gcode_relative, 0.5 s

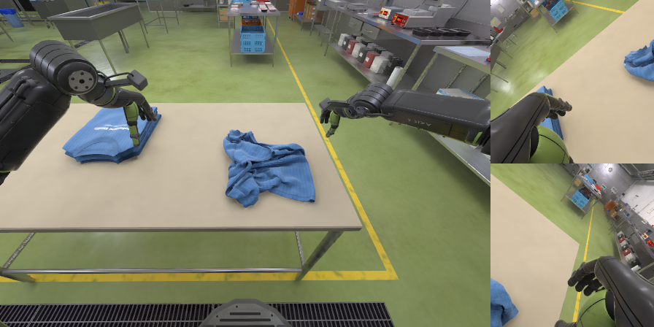R 660 -291 945, 18 0 -98, 98 0 18, 51, tips 15 14 124, 21 80 125, 4 80 125, -13 80 122, -28 83 110. L 536 282 1025, 0 0 -100, -100 0 0, 96, tips 15 12 123, 21 -106 124, 4 -106 125, -13 -107 122, -28 -104 102. Base. Head 0 46. Camera 104 0 1333, 69 0 -72, 0 -100 0

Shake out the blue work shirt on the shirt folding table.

T1 G91 G1 X-0.2 Y0.4 Z0.2 A0.0 B0.0 C0.0 S51.6
T2 G91 G1 X10.5 Y-46.8 Z-2.3 A0.0 B0.0 C0.0 S93.9
T2 M100 (thumb) 0.1 -9.8 2.6
T2 M100 (index) 0.0 5.3 1.4
T2 M100 (middle) 0.0 4.1 0.0
T2 M100 (ring) 0.0 6.7 0.0
T2 M100 (little) 0.0 4.6 2.4
